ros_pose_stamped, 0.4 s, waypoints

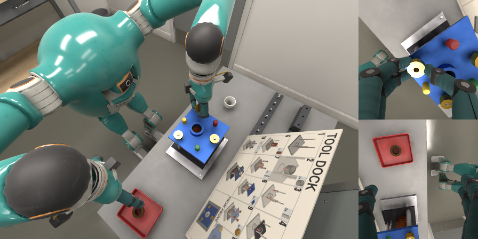R 458 -251 226, -16 1 -99, -99 1 16, 126, tips 0 -75 146, 12 74 146, -12 74 147. L 490 54 189, 0 1 -100, 78 -63 0, 16, tips 0 16 145, 12 -17 146, -12 -16 146. Base. Camera 626 -185 634, -32 34 -88, 79 61 -6
right_pose: {position: {x: 0.4578, y: -0.2507, z: 0.2260}, orientation: {x: 0.701, y: -0.709, z: -0.060, w: 0.054}}
right_gripper: {position: 0.1261}
right_thumb: {thumb_x: 0.0000, thumb_y: -0.0753, thumb_z: 0.1456}
right_index: {index_x: 0.0115, index_y: 0.0743, index_z: 0.1463}
right_middle: {middle_x: -0.0115, middle_y: 0.0736, middle_z: 0.1469}
left_pose: {position: {x: 0.4903, y: 0.0540, z: 0.1890}, orientation: {x: -0.903, y: -0.430, z: -0.003, w: 0.002}}
left_gripper: {position: 0.0157}
left_thumb: {thumb_x: 0.0000, thumb_y: 0.0160, thumb_z: 0.1445}
left_index: {index_x: 0.0115, index_y: -0.0175, index_z: 0.1459}
left_middle: {middle_x: -0.0115, middle_y: -0.0161, middle_z: 0.1462}
base: {forward: 0.0000, left: 0.0000, turn_left: 0.000}

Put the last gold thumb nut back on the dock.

right_pose: {position: {x: 0.4578, y: -0.2509, z: 0.2262}, orientation: {x: 0.701, y: -0.709, z: -0.060, w: 0.054}}
right_thumb: {thumb_x: 0.0000, thumb_y: -0.0746, thumb_z: 0.1455}
right_index: {index_x: 0.0115, index_y: 0.0742, index_z: 0.1464}
right_middle: {middle_x: -0.0115, middle_y: 0.0735, middle_z: 0.1470}
left_pose: {position: {x: 0.4905, y: 0.0539, z: 0.1779}, orientation: {x: -0.903, y: -0.430, z: -0.004, w: 0.001}}
left_gripper: {position: 0.0007}
left_thumb: {thumb_x: 0.0000, thumb_y: -0.0064, thumb_z: 0.1335}
left_index: {index_x: 0.0115, index_y: 0.0006, index_z: 0.1382}
left_middle: {middle_x: -0.0115, middle_y: 0.0028, middle_z: 0.1384}
base: {forward: 0.0002, left: 0.0000, turn_left: 0.000}
